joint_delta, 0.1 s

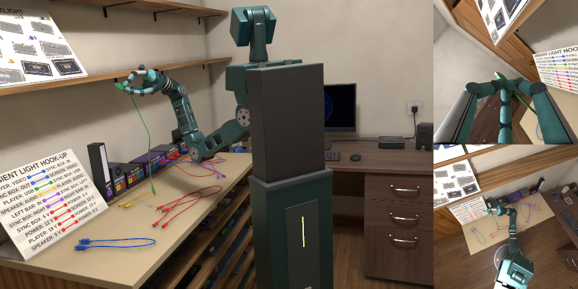R joints -20 55 106 107 -58 146, 391 367 1329, -30 95 -7, 17 -2 -98, 1, tips 0 -9 151, 7 4 149, -7 4 149. Torso joints 575. Base. Camera -996 583 1426, 90 -36 -25, -39 -92 -9

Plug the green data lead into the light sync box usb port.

R506501498503499498499t500506497i485492489m515492489 B500500503
